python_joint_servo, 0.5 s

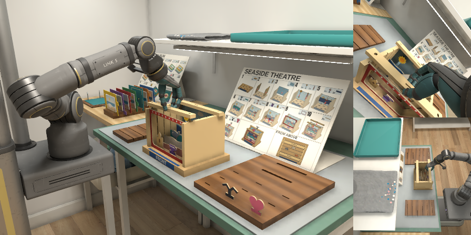R joints 127 73 120 121 -60 70 2, 330 -214 192, -3 1 -100, 100 2 -3, 15, tips 13 25 105, 18 52 106, 4 52 104. Torso joints 474. Base. Camera -195 -1004 445, 55 78 -29, 82 -58 -2
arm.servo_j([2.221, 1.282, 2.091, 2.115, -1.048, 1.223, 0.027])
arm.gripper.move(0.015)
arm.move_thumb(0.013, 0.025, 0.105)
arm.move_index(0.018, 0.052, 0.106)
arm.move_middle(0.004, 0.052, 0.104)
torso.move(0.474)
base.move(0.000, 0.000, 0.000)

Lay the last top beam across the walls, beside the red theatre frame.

arm.servo_j([2.224, 1.290, 2.072, 2.126, -1.057, 1.210, 0.026])
arm.gripper.move(0.000)
arm.move_thumb(0.014, 0.042, 0.099)
arm.move_index(0.017, 0.042, 0.102)
arm.move_middle(0.004, 0.047, 0.102)
